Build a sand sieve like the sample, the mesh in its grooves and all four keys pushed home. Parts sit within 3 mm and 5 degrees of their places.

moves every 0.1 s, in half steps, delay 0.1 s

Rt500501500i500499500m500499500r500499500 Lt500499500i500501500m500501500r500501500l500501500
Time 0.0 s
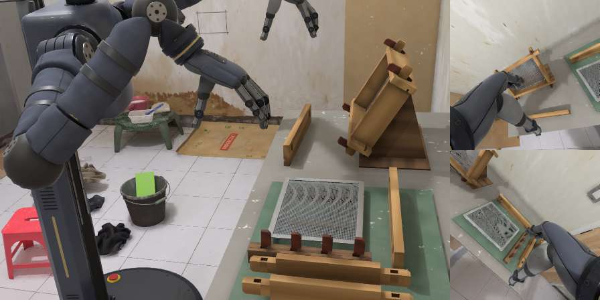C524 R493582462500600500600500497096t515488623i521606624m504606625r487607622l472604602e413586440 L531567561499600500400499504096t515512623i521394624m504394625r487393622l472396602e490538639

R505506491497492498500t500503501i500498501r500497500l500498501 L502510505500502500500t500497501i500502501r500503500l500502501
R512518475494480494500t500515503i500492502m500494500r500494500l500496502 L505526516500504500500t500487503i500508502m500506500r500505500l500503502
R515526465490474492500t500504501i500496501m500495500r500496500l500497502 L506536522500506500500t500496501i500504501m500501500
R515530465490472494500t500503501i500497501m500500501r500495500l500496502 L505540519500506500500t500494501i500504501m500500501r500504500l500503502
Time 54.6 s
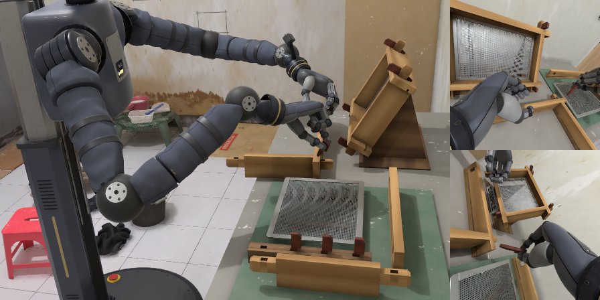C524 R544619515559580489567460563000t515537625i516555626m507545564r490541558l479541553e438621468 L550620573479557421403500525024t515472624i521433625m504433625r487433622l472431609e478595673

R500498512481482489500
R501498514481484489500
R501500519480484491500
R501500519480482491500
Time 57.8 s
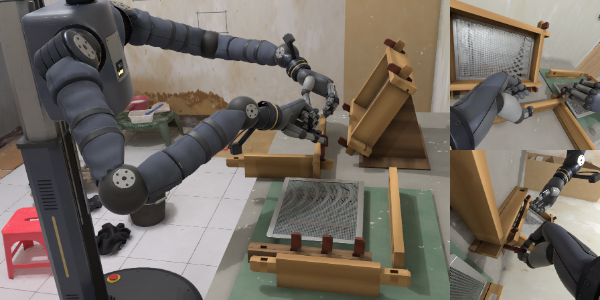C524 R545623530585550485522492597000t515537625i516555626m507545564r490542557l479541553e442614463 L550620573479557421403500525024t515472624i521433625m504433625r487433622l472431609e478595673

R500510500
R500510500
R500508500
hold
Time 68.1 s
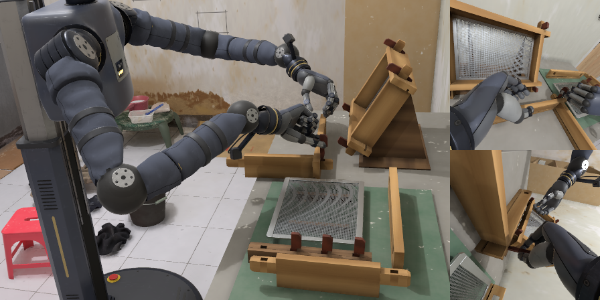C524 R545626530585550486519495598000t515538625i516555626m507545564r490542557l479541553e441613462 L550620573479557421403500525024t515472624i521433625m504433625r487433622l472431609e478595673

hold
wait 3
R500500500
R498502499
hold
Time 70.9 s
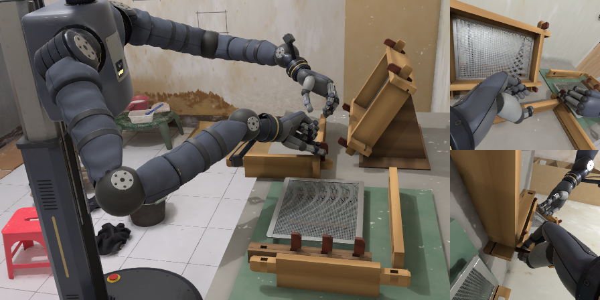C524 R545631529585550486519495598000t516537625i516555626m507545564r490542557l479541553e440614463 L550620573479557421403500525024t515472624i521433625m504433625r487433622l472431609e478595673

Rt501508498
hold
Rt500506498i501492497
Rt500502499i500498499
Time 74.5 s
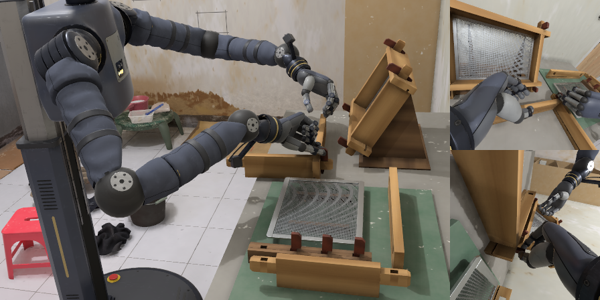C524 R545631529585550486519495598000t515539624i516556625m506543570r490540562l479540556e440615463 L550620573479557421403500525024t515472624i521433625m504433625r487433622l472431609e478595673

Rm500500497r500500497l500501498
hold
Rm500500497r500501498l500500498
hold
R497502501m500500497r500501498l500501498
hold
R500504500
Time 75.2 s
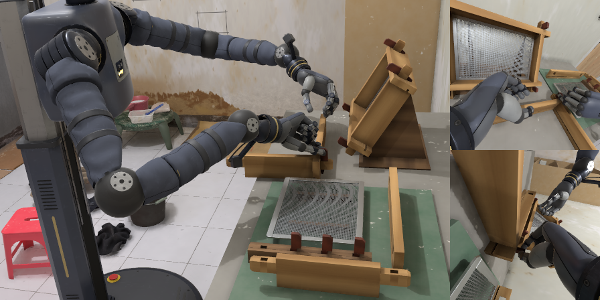C524 R545631529585550486519495598000t515539624i516556625m507544565r490541557l478541552e439615463 L550620573479557421403500525024t515472624i521433625m504433625r487433622l472431609e478595673

Rm500501499r499502499l500500499
hold
R500504500
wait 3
R500502500
R500498500
R500496500
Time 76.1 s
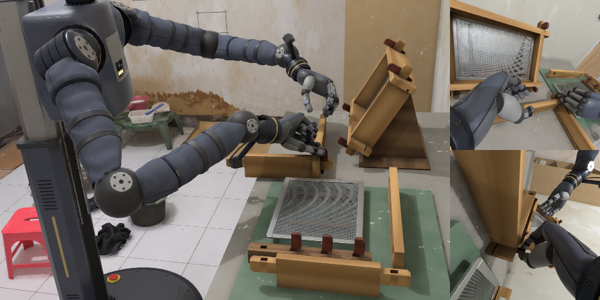C524 R545631529585550486519495598000t514540624i516556625m507545563r490543556l478542551e439615463 L550620573479557421403500525024t515472624i521433625m504433625r487433622l472431609e478595673

R500496500
R498494499
R498494499
hold
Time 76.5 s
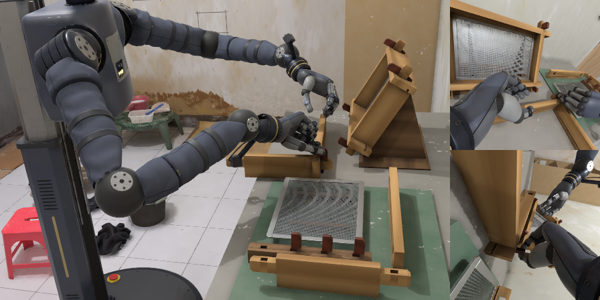C524 R544630529585550486519495598000t515539624i516556625m507545563r490543556l478542551e440615463 L550621573479557421403500525024t515472624i521433625m504433625r487433622l472431609e478595673

R500498500
hold
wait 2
R498502499
R500504500
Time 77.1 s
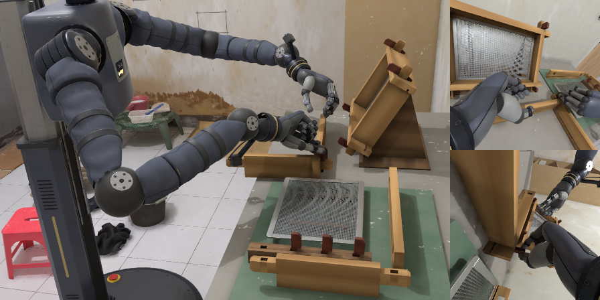C524 R545630529585550486519495598000t515540624i516556625m507545563r490543556l478542551e440615462 L550620573479557421403500525024t515472624i521433625m504433625r487433622l472431609e478595673

R500504500
R499504502
R499506502
R499506502
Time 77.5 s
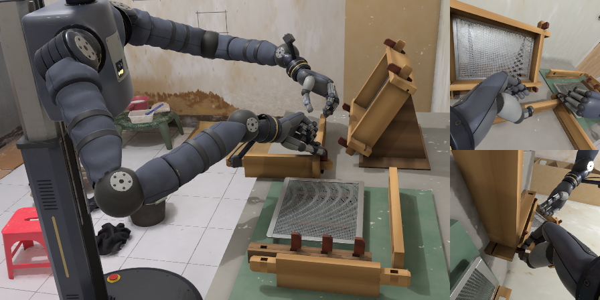C524 R544631529585550486519495598000t515539624i516556625m507545563r490543556l478542551e440615463 L550620573479557421403500525024t515472624i521433625m504433625r487433622l472431609e478595673

R500506500
R500508500
R500510500t504518493
R498510499
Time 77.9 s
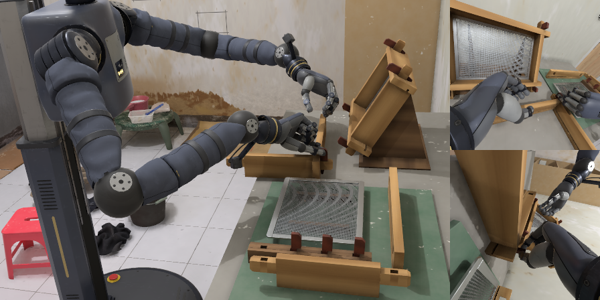C524 R544631529586550486519495598000t514540624i516556625m507545563r490543556l478542551e439615463 L550620573479557421403500525024t515472624i521433625m504433625r487433622l472431609e478595673

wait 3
R500508500
R501506498
R501504498
R499502497
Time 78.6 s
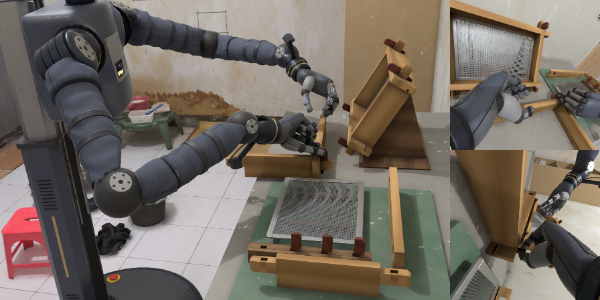C524 R544631529586550486519495598000t514540624i516556625m507545563r490543556l478542551e439615463 L550620573479557421403500525024t515472624i521433625m504433625r487433622l472431609e478595673

R498500499
R501498498
R500496500
R500494500
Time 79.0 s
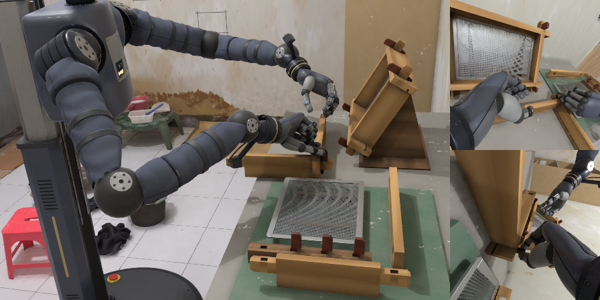C524 R544631529585550486519495598000t515539624i516556625m507545563r490543556l478542551e439615463 L550620573479557421403500525024t515472624i521433625m504433625r487433622l472431609e478595673

hold
hold
hold
R499502502
R499504502
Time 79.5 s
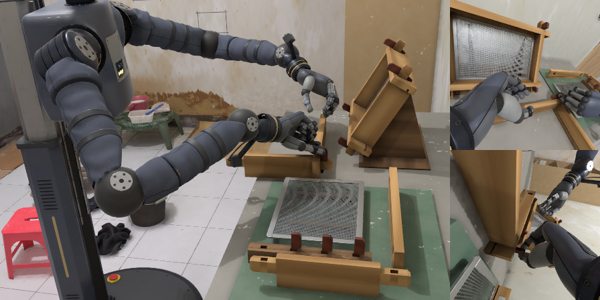C524 R544630529585550486519495598000t515539624i516556625m507545563r490543556l478542551e440615463 L550620573479557421403500525024t515472624i521433625m504433625r487433622l472431609e478595673

R499504502t505519493i503482493
R500504500
hold
hold
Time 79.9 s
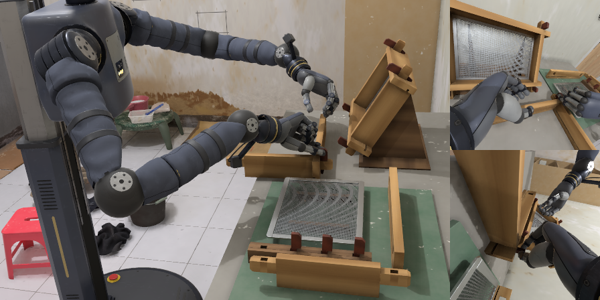C524 R544631529585550486519495598000t515539624i516556625m507545563r490543556l478542551e439615463 L550620573479557421403500525024t515472624i521433625m504433625r487433622l472431609e478595673

Rt503514495i502486495
Rt501505498i501495498
Rt500499500i500501500
R500502500t501498500i500502500
Rt501497500i500503500
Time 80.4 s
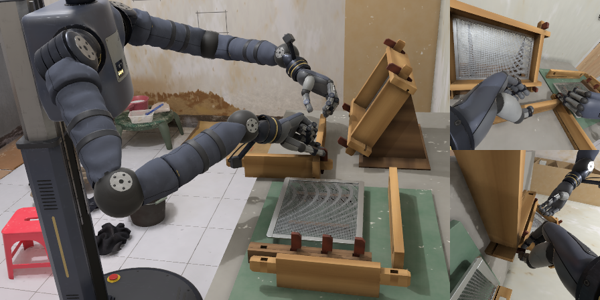C524 R544631529585550486519495598000t515537624i516558625m507545563r490543556l478542551e439615463 L550620573479557421403500525024t515472624i521433625m504433625r487433622l472431609e478595673

Rt500496500i499504500
Rt500491500i499508500m500500502r500498504l501499504
Ri499506500m500499507r500499504l500499503
Rm500499505r500498507l501498506
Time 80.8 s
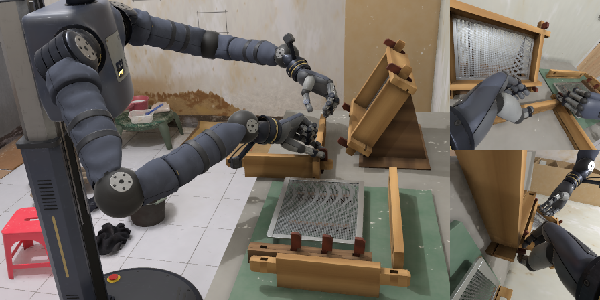C524 R544631529585550486519495598008t515531624i515564625m507545564r490542558l478541553e439615463 L550620573479557421403500525024t515472624i521433625m504433625r487433622l472431609e478595673

Rl500500503
Rt500499500m500499504r500500503l500500503
Rr500500502l500500502
Rr500500502
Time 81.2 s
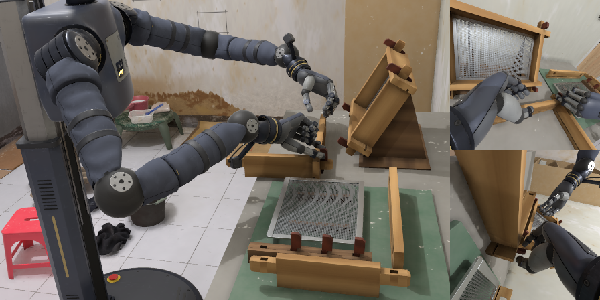C524 R544631529585550486519495598012t515528624i515567625m507543570r490541563l478540557e439615463 L550620573479557421403500525024t515472624i521433625m504433625r487433622l472431609e478595673

Rm499500502
Rr500500501l501500501
R498496499m500501502r500500501
R492476498
R486456497m500501501l500499501
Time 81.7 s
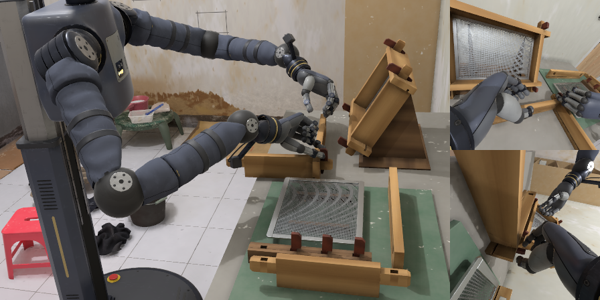C524 R544631529585550486519495598012t515528624i515567625m506543573r490540566l479540559e439615463 L550620573479557421403500525024t515472624i521433625m504433625r487433622l472431609e478595673

R485446498
R487448499
R493468501
hold
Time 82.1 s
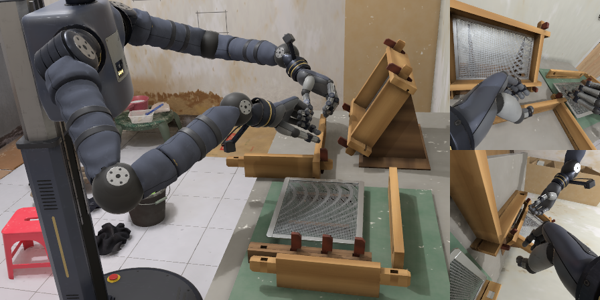C524 R541620529585550486519495598012t515528624i515567625m506543574r490540566l478539560e440611460 L550620573479557421403500525024t515472624i521433625m504433625r487433622l472431609e478595673

R500500500
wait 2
Rt500495501i500506501m500500504
Rt499484502i500518502m499505523
Rt500471501i505530501m498528544
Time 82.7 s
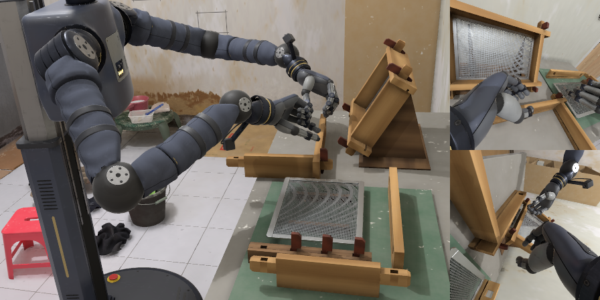C524 R541619529585550486519495598017t515525625i515571626m506543577r490540566l478539560e440611460 L550620573479557421403500525024t515472624i521433625m504433625r487433622l472431609e478595673

Rt500468498i506530498m498548544
Rt501476497i508520497m500555525
Rm502533506
Rm502518500
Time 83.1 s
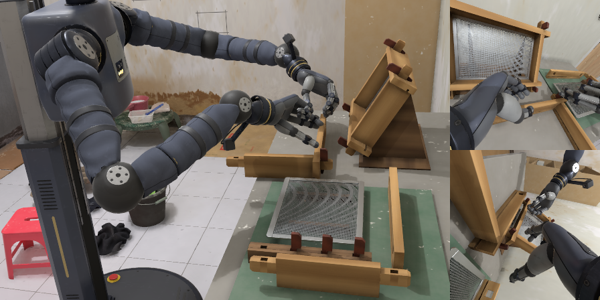C524 R541619529585550486519495598095t515490624i522604625m505596626r490540566l478539560e440611460 L550620573479557421403500525024t515472624i521433625m504433625r487433622l472431609e478595673

hold
Rm501504500
hold
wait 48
R498498483507512504500t499503501i500497501m500498500 L502498508
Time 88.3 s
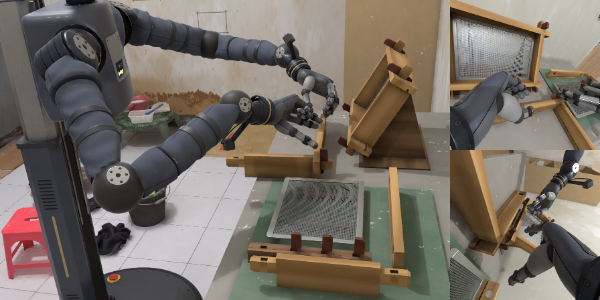C524 R541619529585550486519495598096t516488623i524606624m507606625r490540566l478539560e440611460 L550620573479557421403500525024t515472624i521433625m504433625r487433622l472431609e478595673

R498496467513524509500t499507502i500495502 L506498515503500499500
R496494461517528511500t500513503i500492502m500496500r500500498l501501498 L505500519
R496494461515528510500t500504500i500496500m500495500r500499500l501500500 L504500518503500499500
R494494460515528510500r500500501 L504502518504500500500
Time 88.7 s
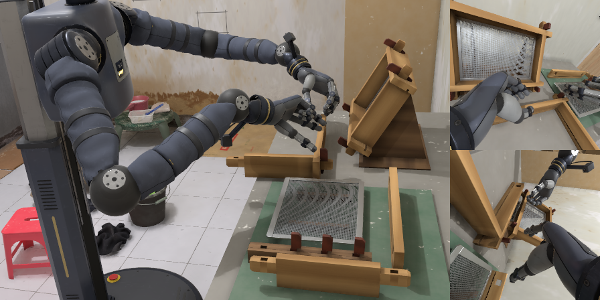C524 R540619522579557477536488593088t515497626i524599626m506603625r490540565l479539559e437613460 L551620577479558422403500525024t515472624i521433625m504433625r487433622l472431609e477595674

R494492460515530510500t500499500i500501500m500499500r500500501e490518510 L505500519
R495492463515530510500t500509501i500496501m500495500r500501498l500501498e495520513 L506500517503500499500
R496494466515530510500t500503500i500496500r500500499l500501500 L506500517504500497500
R498494462515528510500i500498499r500500501 L506498517
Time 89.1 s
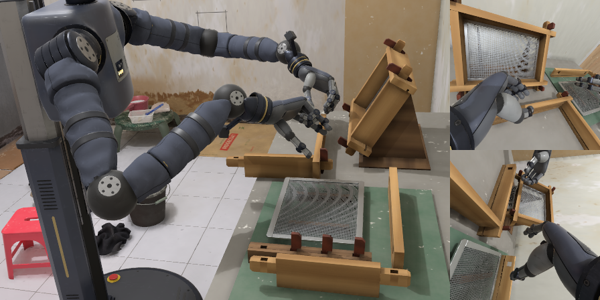C524 R539618514569566469553482583085t515498625i524598626m506600625r490540566l479539559e436616462 L552621580480560423403499525024t515472624i521433625m504433625r487433622l472431609e477594675

R497494460515528510500t500498499i500499499m500496500r500500501l500500501 L504498518503500499500
R497496460515530510500t500502500i500501500m500498500 L503500520504500500500
R499494461515530510500t500509501i500496501m500495500r500500498l500500498 L504502518
R499492461515528510500t500501500i500499500m500499500r500499500l500499500 L505502516503500499500
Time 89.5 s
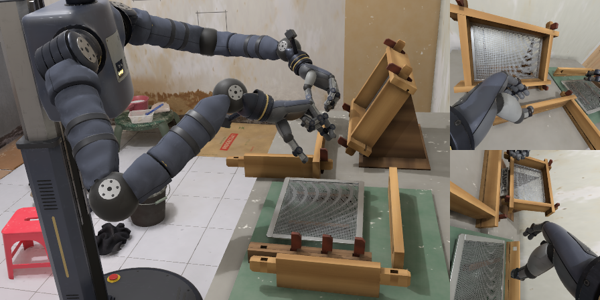C524 R538617504554576463573478564078t515501625i524595626m506594625r490540566l479540560e437618464 L553621585480563425403499525024t515472624i521433625m504433625r487433622l472431609e476593677

R498492462515528510500t500504500i500496500m500497500r500500499l500500499 L505500516503500499500
R496492461515530510500t500498499i500500499m500498500r500500501l500500501 L505498516504500497500
R494492460515530510500 L504500518
R494494460515528510500t500506500i500497500m500495499r500500499l501500499 L503502520503500499500
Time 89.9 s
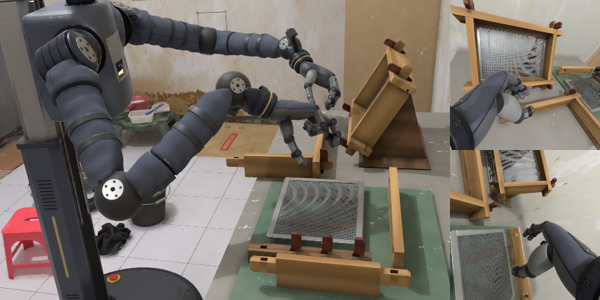C524 R537616497541583462586478547071t515505625i524592626m506591625r490540565l478539559e439618465 L554621588481564426403500525024t515472624i521433625m504433625r487433622l472431609e475593678

R494496460514528512500t500504500i500494500m500496500r500500501l501500500 L503500520504500500500
R495494459514528512500i500497500m500499500r500500501 L504498518
R498492458515528510500t500507500i500495500m500496500r500500499l500500499 L506500517503500499500
R499494461515528510500t499500500i500499500m500499500r500501500l500500501 L505500519503500499500
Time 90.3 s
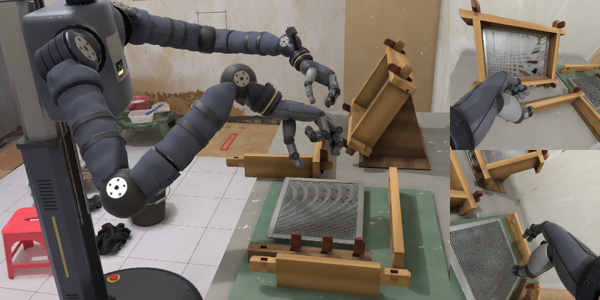C524 R536615488526590465595482525064t515508625i524588625m506587625r490540566l479539559e441617466 L555621592481566427403500525024t515472624i521433625m504433625r487433622l472431609e475592679

R496496461515530510500t500506500i500495500m500496500r500500499l500500499 L505498519503500499500
R495496459515530510500t500500499r500500501l500500501 L504498518503500499500
R496494457515528510500t500504500 L504498518504500497500
R495494456515528510500t500501500i500497500m500497500 L505500516504500497500
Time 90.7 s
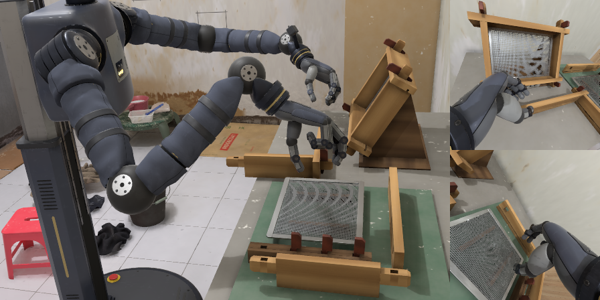C524 R535614480512595472599489502056t515513625i524583625m506583625r490540565l479539559e445616466 L556621596481568429403500525024t515472624i521433625m504433625r487433622l472431609e474591680

R492494457515528510500t500505500 L505500516504500500500
R494496458513530509500t500501500i500497500m500497500 L505500516
R497496460510530508500t500505500i500497500m500498500r500500499l500500499 L505500516503500499500
R499500465507532504500t500499500i500499500r499500500l501500500 L504502518504500497500
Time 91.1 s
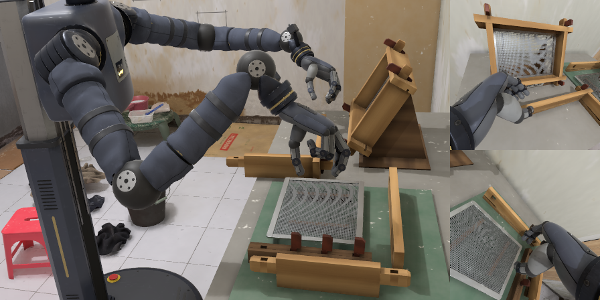C524 R533614470499598481598497480050t515516624i524580625m506580625r490540566l479539560e448613467 L557621600482570431403499525024t515472624i521433625m504433625r487433622l472431609e474591681

R500506468504532497500t500499500r500500501 L504500518
R496510466502534497500r500500501 L504498518503500499500
R494510465502534497500 L505498516504500500500
R494508465500534496500 L505500516
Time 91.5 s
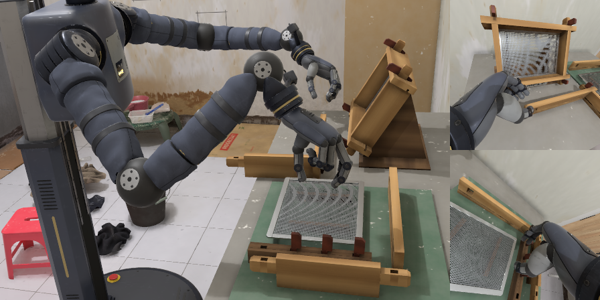C524 R532615463495599487590499457049t515515624i524579625m506579625r490540566l479539560e449613467 L558621604482571432403500525024t515472624i521433625m504433625r487433622l472431609e473590682

R496508466500534496500t500501500 L504502518503500499500
R495506468502534497500t500501500i500499500m500499500 L503502520503500499500
R497504469502534497500i500499500 L504502518503500499500
R497506469501534498500 L504506514503500499500
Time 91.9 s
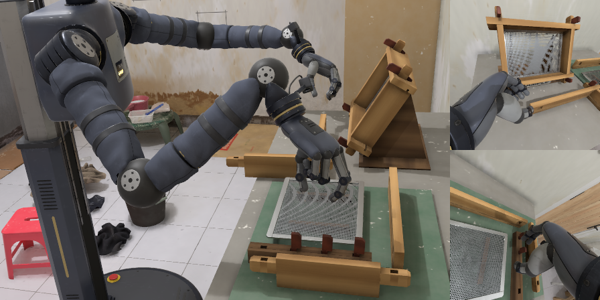C524 R531616455495599490574497433048t515516624i524579625m506579625r490540566l479539560e450613468 L559621608483573434403500525024t515472624i521433625m504433625r487433622l472431609e473589683

R497508469501532498500t500501500 L504510509503500499500
R499508470500532496500t500500499 L502514505503500499500
R500508468500534496500t500499500 L500516504
R499508465502534497500t500499500 L502516505
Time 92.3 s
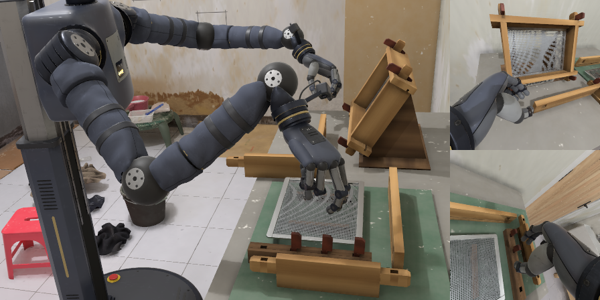C524 R531618448495600492555496416047t515516624i523578625m506578625r490540566l479539560e453613470 L559624610483575436403500525024t515472624i521433625m504433625r487433622l472431609e472590683

R499508465502534497500t500500501 L502514505
R498510467502534497500t500505500i500498500m500498500r500500499l500500499 L502514505503500499500
R498510467502534497500t500501500i501500500m501500500l499500500 L502516505
R496508466502534497500i500499500m500499500 L500518504
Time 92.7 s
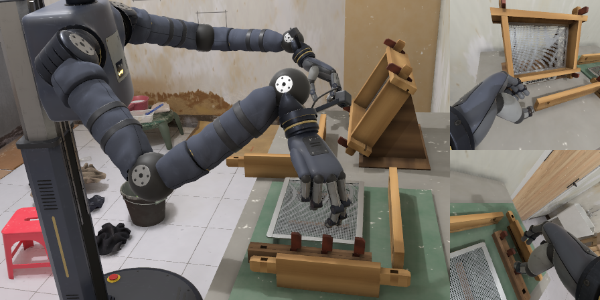C524 R531620442496600495534497406046t515517625i523578625m506578625r490540566l479539559e455612471 L560627611483575436403500525024t515472624i521433625m504433625r487433622l472431609e472591683

R495506463502534497500t500499500 L500518504
R494508465500534496500r500500501l501500500 L502518505
R495508468499534497500 L502518505503500499500
R496508466501532498500 L501518507
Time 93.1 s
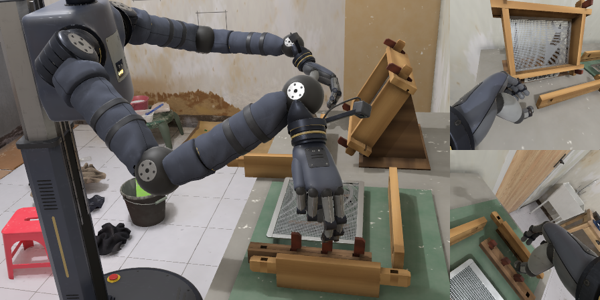C524 R531622434498600498509498400045t515517624i524577625m506577625r490540566l478539560e458610472 L560631612483575436403500525024t515472624i521433625m504433625r487433622l472431609e472593683

R496506466502532497500t500501500 L501518507
R495504468502534497500i500499500 L502518505
R498500471502532497500 L502516505
R498500483499520497500
